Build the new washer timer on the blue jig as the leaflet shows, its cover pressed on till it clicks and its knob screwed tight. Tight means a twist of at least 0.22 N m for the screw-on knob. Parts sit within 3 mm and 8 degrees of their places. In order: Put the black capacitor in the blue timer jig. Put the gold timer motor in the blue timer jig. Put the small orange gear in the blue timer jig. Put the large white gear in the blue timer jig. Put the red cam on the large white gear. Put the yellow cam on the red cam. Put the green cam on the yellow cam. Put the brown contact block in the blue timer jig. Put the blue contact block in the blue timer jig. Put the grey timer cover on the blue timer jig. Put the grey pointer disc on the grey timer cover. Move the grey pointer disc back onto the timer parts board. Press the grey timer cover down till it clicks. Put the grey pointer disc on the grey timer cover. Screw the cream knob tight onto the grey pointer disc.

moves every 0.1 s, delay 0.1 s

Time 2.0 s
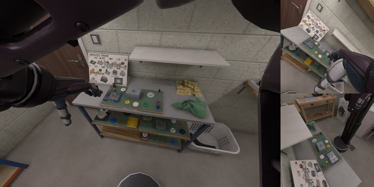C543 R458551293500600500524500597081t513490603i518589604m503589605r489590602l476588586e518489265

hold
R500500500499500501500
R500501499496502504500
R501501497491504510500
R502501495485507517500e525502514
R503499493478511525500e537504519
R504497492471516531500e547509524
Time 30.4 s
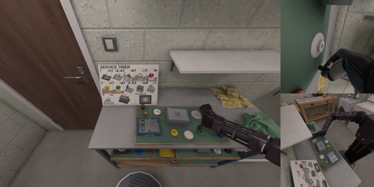C543 R612631341580557516480500598004t513526604i513548605m506538554r492535548l482535544e606573257

R499504500
R499505500
R499506499
R499506499
R499506499
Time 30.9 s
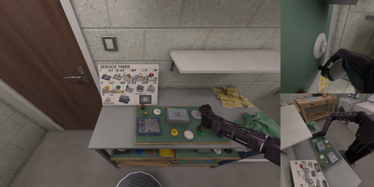C543 R612633341580557516480500598004t513526604i513548605m506538554r492535548l482535544e606573258

hold
R499499500t502509498i501493498
Rt503509498
Ri501492497m500500499r500501499
Rl500500499
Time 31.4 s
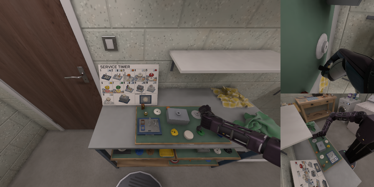C543 R612634341580557516480500598004t513527604i513549605m506538554r492535548l482535544e606574258

hold
hold
R499499500t501506499i501495499
R499498500t500501500i500499500
Rt500499500i500501500
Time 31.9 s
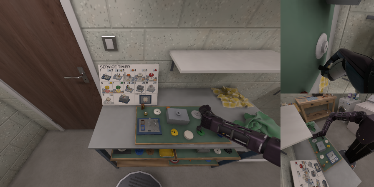C543 R612634341580557516480500598004t513526604i513548605m506538553r492536547l482535543e606574258

Rt500496500i500503500
R499499499t500493500i499509500m500500501r500499501l500500501
R499498499t500490500i500513500m500499504r500498503l500499503
R499494499499502503500t499494500i499510500r500499502
R500487500499504507500i500505500m500499506r500499505l501499504
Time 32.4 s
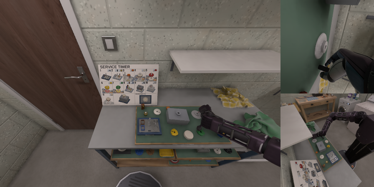C543 R612634341580557516480500598015t513520604i513557606m506537554r492535548l481534544e606574258

R501474501498509514500m500500505
R501463501498514522500m499500505l500500503
R502460501498519530500r500500502
R503465501500522536500r500500502
R504476500503524540500
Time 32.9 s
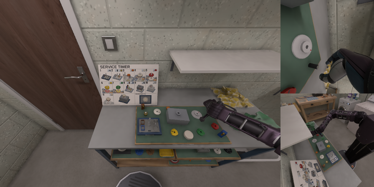C543 R613622341564577502497499600020t512517604i513562606m505536562r492534553l482533549e608566257

R504487500506524539500r500500502l501499501e504491493
R504497499507521534500
R503502499507517527500
R501512498505512518500
R500520498504508510500
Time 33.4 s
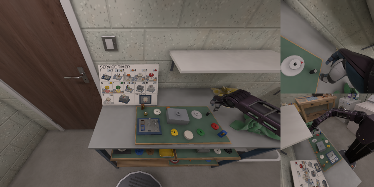C543 R613617341513599496531500595020t512517604i513562606m505536562r492534556l482533550e610563254

R499521499
R499516499501501502500
R499508499
hold
hold
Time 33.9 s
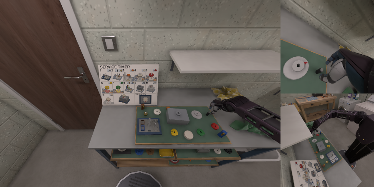C543 R613625341499600500540500592020t512517604i513562606m505536562r492534556l482533550e609566253

hold
Ri500501500m500500501
Rt500494501i501508501m500501510
Rt500484501i502515501m499509527
Rt500477499i505522499m499534539
Rt501478498i505517498m500550532
Ri505512498m501540516
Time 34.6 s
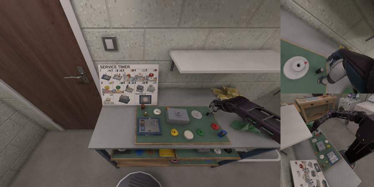C543 R613625341499600500539500592045t512503605i515577607m504545589r492534556l482533550e609566253

Ri503506499m502524502
Rm501510499
hold
R499501500500500499500t500512501i500488501m500487500
R499505501i500488501m500487501
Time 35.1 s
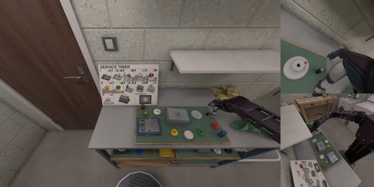C543 R613625341499600500539500592081t513489603i520589605m505589605r492534556l482533550e609566253

R499510501t499515501i500488500m500488500
R499514500t499512500i500490499m500488500
R498513500t500513500i500489500m500488500
R498509500t500513500i500488500m500488500
Rt500504500i500498500m500499500r500500499
